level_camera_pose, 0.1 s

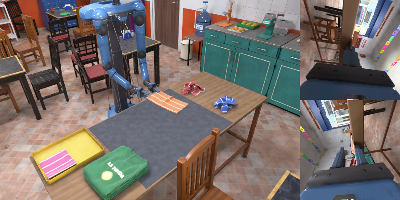R -60 1166 1809, 77 1 -64, 0 100 0, 32. L 38 1179 1890, 51 0 -86, 0 -100 0, 2. Base. Camera 1981, -2 56 83, 100 3 0
R485792702577501436500600500032 L510795722551500414500400500002 B500500500

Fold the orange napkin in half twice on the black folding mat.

R485791702577500436500600500032 L510795722551500414500400500000
